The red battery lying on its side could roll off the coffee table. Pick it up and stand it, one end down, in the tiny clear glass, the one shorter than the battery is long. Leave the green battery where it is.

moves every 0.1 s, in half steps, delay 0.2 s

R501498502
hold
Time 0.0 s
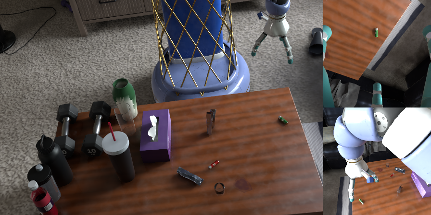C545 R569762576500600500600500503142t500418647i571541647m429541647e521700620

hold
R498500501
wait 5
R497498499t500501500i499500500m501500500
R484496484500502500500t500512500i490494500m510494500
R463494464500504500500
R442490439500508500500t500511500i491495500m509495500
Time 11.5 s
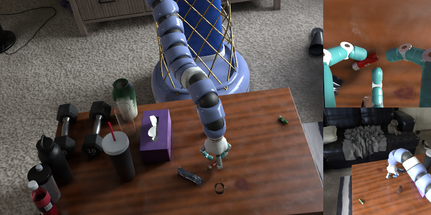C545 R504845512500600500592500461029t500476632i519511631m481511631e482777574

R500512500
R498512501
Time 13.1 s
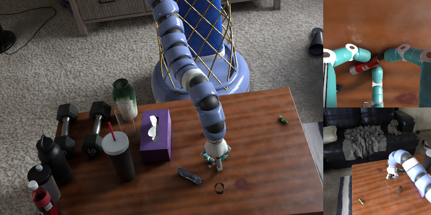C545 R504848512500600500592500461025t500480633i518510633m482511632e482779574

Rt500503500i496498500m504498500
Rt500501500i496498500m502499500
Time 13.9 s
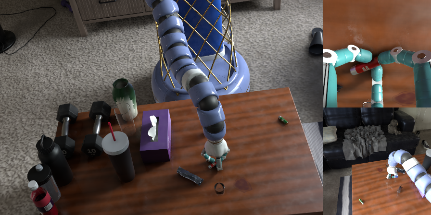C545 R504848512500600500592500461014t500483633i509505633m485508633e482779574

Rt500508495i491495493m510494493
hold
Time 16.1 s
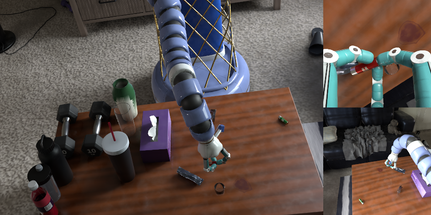C545 R503827495520598498537490408010t500485632i508504631m488508632e476757561

R498488476493546483500
R500490477493546483500m508494495
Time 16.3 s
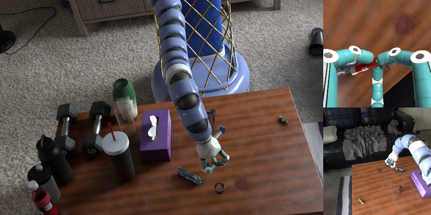C545 R502826492524597494524488404009t500485632i507504631m488508632e474757562

R499492478493546483500i493497495m508494494
R499494478490544483500t500506496
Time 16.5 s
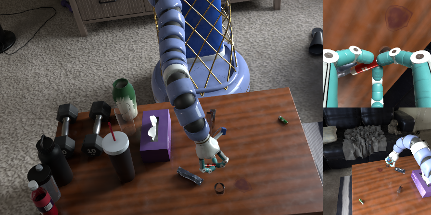C545 R502825490527596488510485402009t500485632i507504631m488508632e472759563

R497494479488544484500
R497492479486544483500
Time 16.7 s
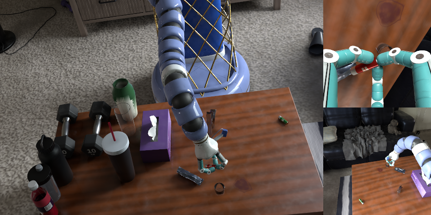C545 R502824488530594483496483402009t500485632i507504631m488508632e470761565

R502492480484544484500
R499496482484544484500
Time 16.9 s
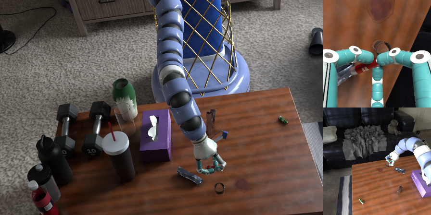C545 R502824486531592476483480403009t500486632i507504631m488508632e467764567

R503498485482544485500
R500496484480544486500
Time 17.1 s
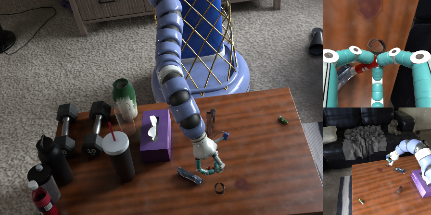C545 R502823484532589468470477407009t500486632i507504631m488508632e465767570

R501498486480544486500
R501498486479544487500
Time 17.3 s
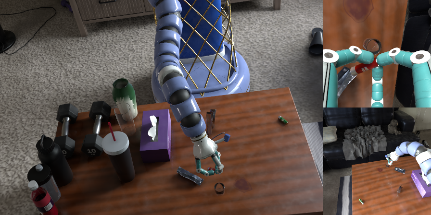C545 R501823482530586459457474413009t500486632i507504631m488508632e464771573

R498504489478544490500
R503502489476542491500
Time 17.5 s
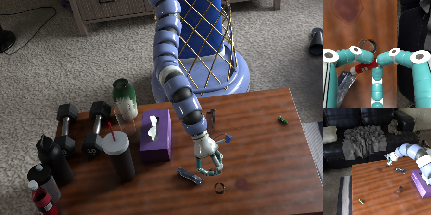C545 R502822480528582451445472421009t500486632i507504631m488508632e463774577

R503498489474542492500
R503500489473542493500
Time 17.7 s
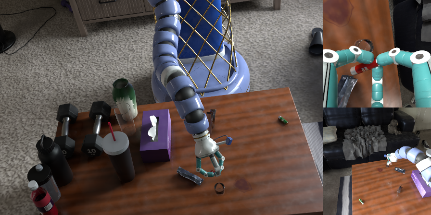C545 R501823479524579443435469430009t500486632i507504631m488508632e463777580

R506500490474542494500
R504502491472540495500
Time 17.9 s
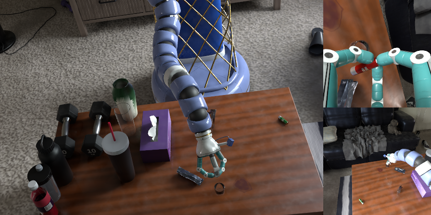C545 R501823478518574435427466441009t500486632i507504631m488508632e464780584

R503504494471540498500
R504504495469540499500
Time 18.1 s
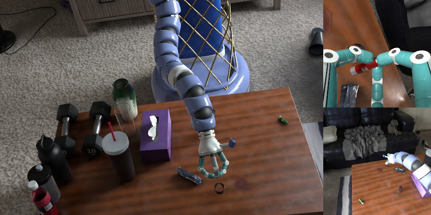C545 R501823476511569428419464453009t500486632i507504631m488508631e466782587

R506500494469540502500e577528534
R505504497470540504500e586534529
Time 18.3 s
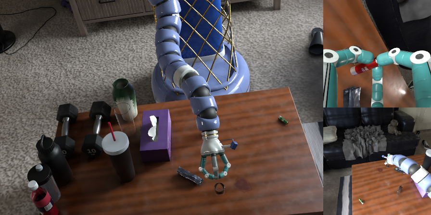C545 R501823476503563422415461465009t500486632i507504631m488508631e470785590

R505504497468540505500
R505504497467538507500
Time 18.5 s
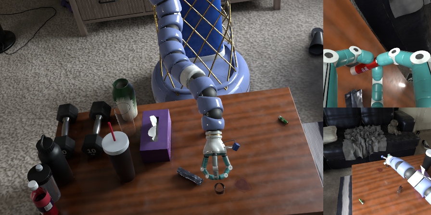C545 R501824475494556417411459479009t500486632i507504631m488508631e475787593

R504506500470534508500
R506506503471530510500
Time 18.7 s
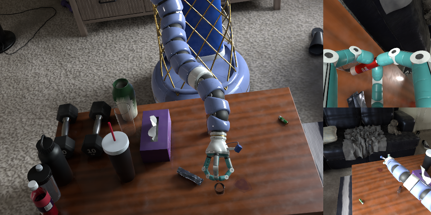C545 R501824474484548414410457492008t500486632i507504631m488508631e482789595

R505506504474526511500
R506504503476522511500
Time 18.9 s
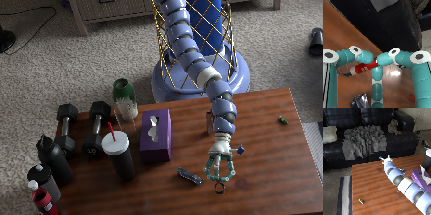C545 R501824474475540412411455505008t500486632i507504631m488507631e492791597

R505500501480516509500
R505496501485510506500
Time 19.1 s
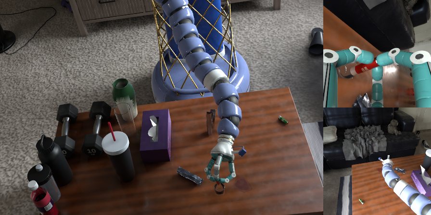C545 R501825474467533411413453515008t500486631i507504631m488507631e499793598

Rt500506496i494497496m508493494
hold
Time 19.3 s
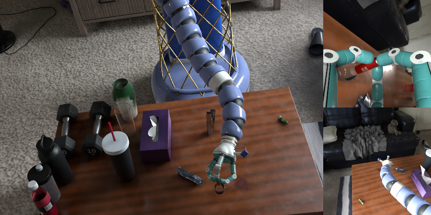C545 R501825474463527411415452521008t500486631i507504631m488507631e504795598

R498500501
hold
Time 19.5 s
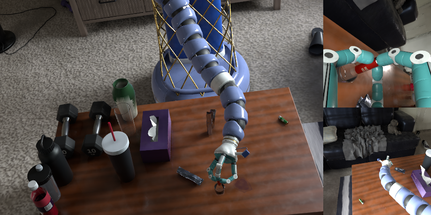C545 R502824474461524411416452523008t500486631i507504631m488507631e506796598

hold
hold
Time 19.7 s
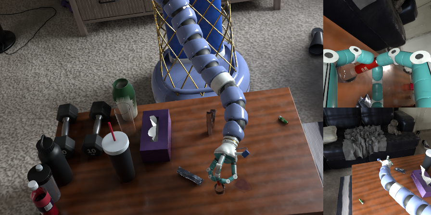C545 R502824474461524411416452524008t500486631i507504631m488507631e506796598

R500502500
R502506499
R502510496
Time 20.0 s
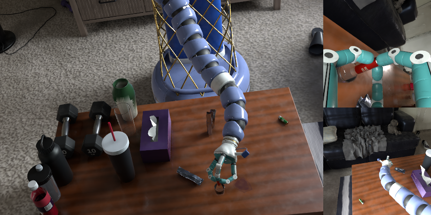C545 R501825474461524411416452524008t500486631i507504631m488507631e506796598

R502512496
R498512497
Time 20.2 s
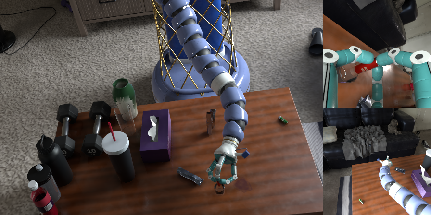C545 R501825474461524411416451524008t500486631i507504631m488507631e506796598

R499514498
R501514502
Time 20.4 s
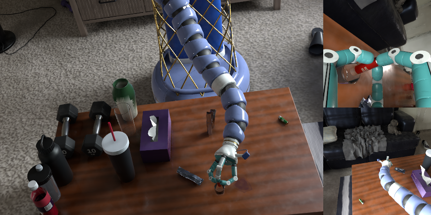C545 R502826473461524411416452524008t500486631i507504631m488507631e507796597

R501514502i495498497
R501512502
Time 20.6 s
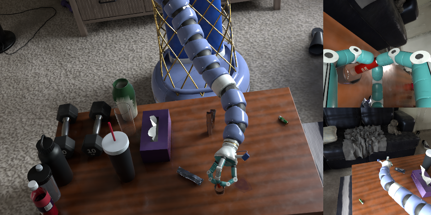C545 R501828473461524411416451524008t500486631i507504631m488507631e507796597

R501512502
R501512502
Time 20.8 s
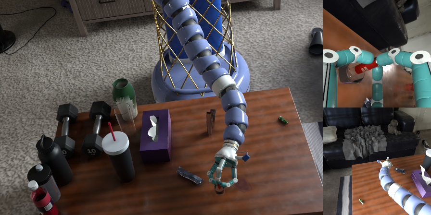C545 R502829473461524411416451524008t500486631i507504631m488507631e507797597

R501510502
R501512502
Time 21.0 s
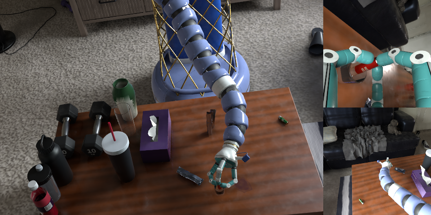C545 R502831473461524411416451524008t500486631i507504631m488507631e507797597

R503510501
R500512500
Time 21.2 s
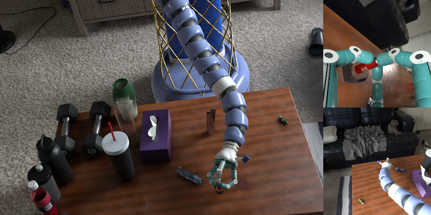C545 R502832473461524411416451524008t500486631i507504631m488507631e507798597

R500510500
R497512499
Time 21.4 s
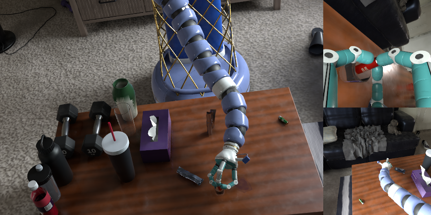C545 R502833473461524411416452524008t500486631i507504631m488507631e507798596

R500512500e494512497
R500510500
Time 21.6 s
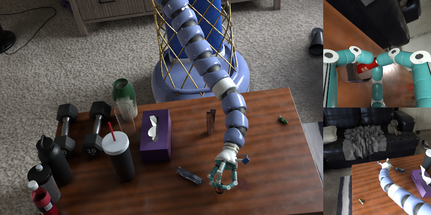C545 R502834473461524411416451524008t500486631i507504631m488507631e507799596

R501496502e500498500
hold
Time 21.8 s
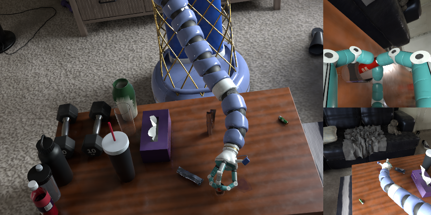C545 R502835473461524411416451524008t500486631i507504631m489508631e507799596

Ri494497496m506491494
hold
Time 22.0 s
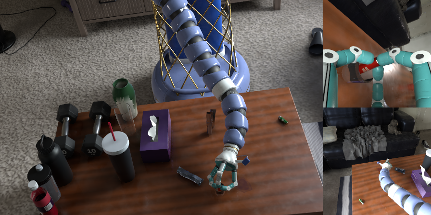C545 R502835473461525411416451523008t500486631i507504631m489508631e507799596

hold
hold
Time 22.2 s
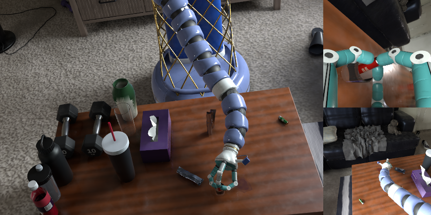C545 R502834473461525411416451524008t500486631i507504631m489507631e507799596

Rt500505497i496498498m505494496
Rt500502499i499499499m502498499
Rt500499500i501501500m499500500e494508501
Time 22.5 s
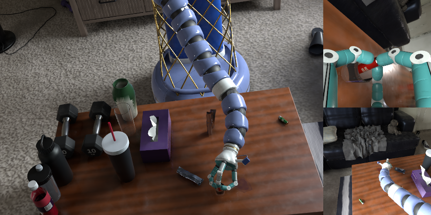C545 R502834473461525411416451524008t500486631i507504631m488507631e507799596

Rt500497500i503502500m497501500
Rt500495500i504503500m496502500
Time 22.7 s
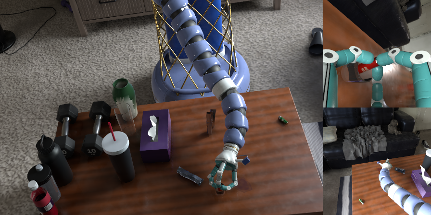C545 R502834473461524411416451524008t500486631i507504631m488507632e507799596

Rt500494500i509505500m494502500
Rt500495501i508504501m494502501
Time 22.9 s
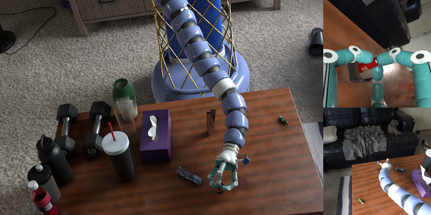C545 R502834473461525411416452523011t500484632i508505631m487508632e507800596

Rt500498501m494502501
Rt500500501m495501501
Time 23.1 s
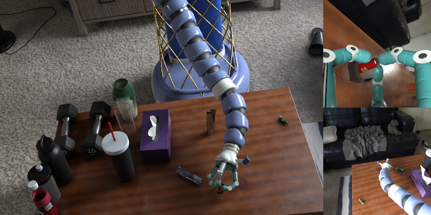C545 R502834473461525411416452523015t500482632i510506631m486509632e507800596

hold
R498496501e493508500
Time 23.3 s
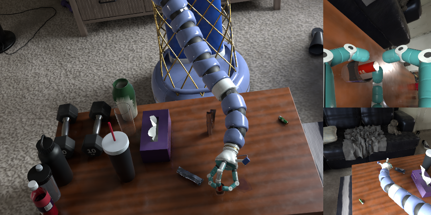C545 R502834473461525411416452523025t500478632i516509632m482511632e507800596

R500492500m498499501
R498490501t500501500m501498501
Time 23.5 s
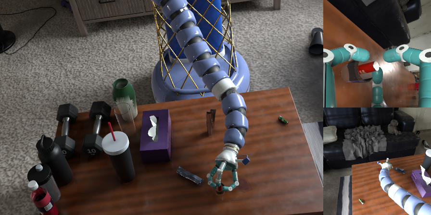C545 R502834473461525411416451523026t500479633i517509632m481512632e507800596

R502480508t500503499i498499499m503499499
R504468514t500504498i496498498m505498497
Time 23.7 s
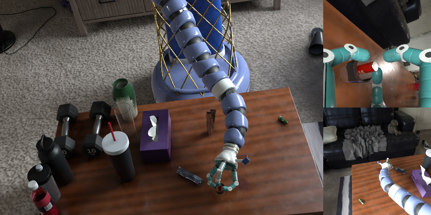C545 R502834473461525411416452524027t500479633i517510632m479511633e506801596

R511448526t500500499i499500499m501500498
R517432538t500495500i504502501m498502500
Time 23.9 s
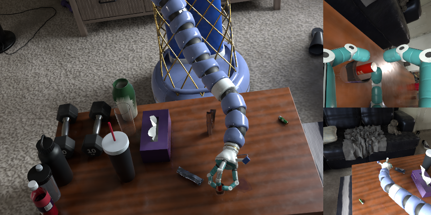C545 R502833473461525411416452523025t500480633i517509632m480511633e505801596

R522426550t500486504i518510509m485509509
R522430554t500479512i524514514m479512514
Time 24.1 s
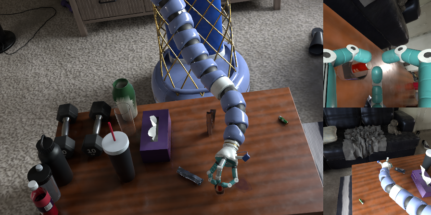C545 R502829475461525411416451523020t500482631i514508631m483510631e504802598

R520440546t500469514i528516513m473515513
R516450537i521512508m480511508
